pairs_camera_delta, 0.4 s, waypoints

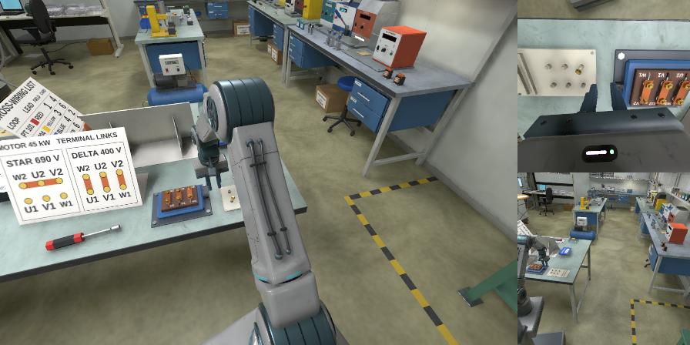R -164 48 873, 0 73 68, -93 25 -26, 23. Base. Camera 722, 0 -73 -68

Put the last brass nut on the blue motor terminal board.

position x=+30 y=+8 z=+16 rotation rx=+0.0 ry=-35.1 rz=-32.5 | base forward=+0 left=+0 turn_left=+0.0
